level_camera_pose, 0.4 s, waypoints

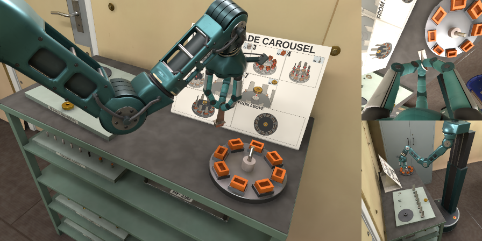R 120 374 587, 1 100 -1, -36 0 -93, 0, tips 0 -6 151, 10 6 152, -6 3 151. Base. Camera 523, 2 59 80, 100 -4 0
R530594397501600499464500407000t500500500i500500500m500500500 B500500500

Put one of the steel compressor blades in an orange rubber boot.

R542599390504600498459499409025t501521486i469482475m528488476
